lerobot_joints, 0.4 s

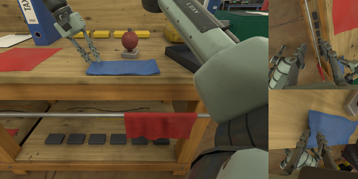R joints 117 29 -118 63 108 -111 68, 606 -304 898, -27 -30 -91, -61 -68 41, 22. L joints 134 26 -116 69 -50 80 -98, 651 103 1047, 25 -24 -94, 66 -67 35, 44. Torso joints 229. Camera 131 -62 1106, 58 -58 -58, -70 -71 0
{"right_j1.pos": 116.9, "right_j2.pos": 29.4, "right_j3.pos": -118.2, "right_j4.pos": 63.3, "right_j5.pos": 108.0, "right_j6.pos": -110.9, "right_j7.pos": 68.0, "right_grip.pos": 19, "left_j1.pos": 133.9, "left_j2.pos": 25.8, "left_j3.pos": -116.4, "left_j4.pos": 69.0, "left_j5.pos": -49.8, "left_j6.pos": 80.2, "left_j7.pos": -98.0, "left_grip.pos": 38, "t1.pos": 229.1}

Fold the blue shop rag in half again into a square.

{"right_j1.pos": 118.8, "right_j2.pos": 28.5, "right_j3.pos": -118.6, "right_j4.pos": 61.4, "right_j5.pos": 109.4, "right_j6.pos": -112.1, "right_j7.pos": 66.9, "right_grip.pos": 19, "left_j1.pos": 133.9, "left_j2.pos": 25.8, "left_j3.pos": -116.4, "left_j4.pos": 69.1, "left_j5.pos": -49.9, "left_j6.pos": 80.1, "left_j7.pos": -97.9, "left_grip.pos": 38, "t1.pos": 229.8}
